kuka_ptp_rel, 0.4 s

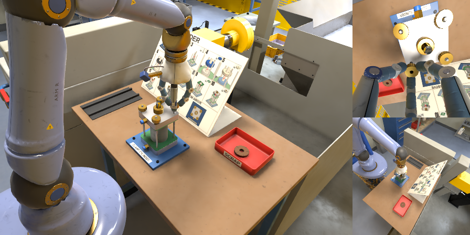R joints -3 10 0 105 0 65 -36, 464 22 180, 0 0 -100, 78 63 0, 21, tips 0 -18 145, 17 9 146, -16 9 146. Torso joints 503. Base. Camera 1 -407 646, 57 52 -64, 69 -72 3

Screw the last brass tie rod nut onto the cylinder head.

PTP_REL {A1 0.01, A2 0.26, A3 0.00, A4 0.64, A5 -0.01, A6 -0.91, A7 0.00}
GRIP(5.8)
